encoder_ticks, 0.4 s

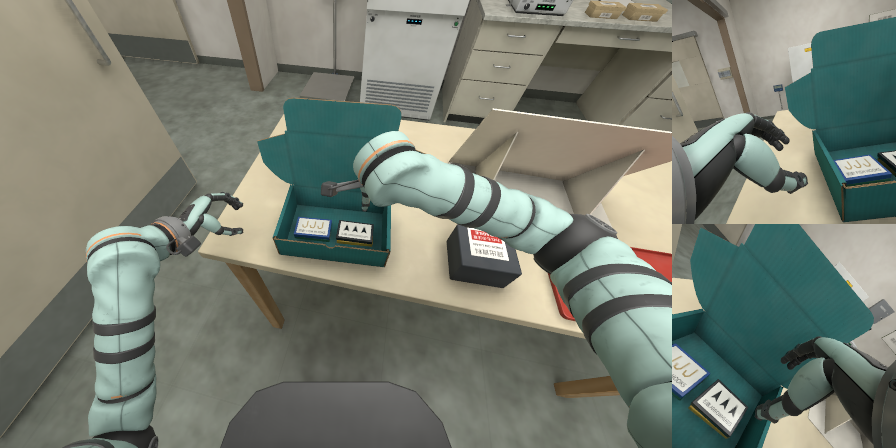R joints 67 35 -49 117 75 -132 125, 513 -61 958, 14 2 -99, 98 -11 13, 64, tips 13 2 105, 17 78 106, 3 79 105. L joints 10 14 9 131 59 -83 53, 476 203 916, 32 -59 -74, -95 -18 -27, 44, tips 12 -11 104, 18 -68 105, 3 -68 105. Torso joints 219. Base. Head 0 45. Camera 153 0 1333, 59 0 -81, 0 -100 0
2807,2444,1490,3378,2897,552,3474,64,13,2,105,17,78,106,3,79,105,2165,2204,2153,3540,2719,1103,2650,44,12,-11,104,18,-68,105,3,-68,105,219,0,0,2048,2047,2557

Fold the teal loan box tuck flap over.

2887,2444,1519,3440,2843,513,3505,54,13,10,105,17,74,106,3,74,105,2167,2200,2026,3540,2617,1151,2690,44,13,-11,104,18,-68,105,3,-68,105,219,0,0,2048,2047,2557
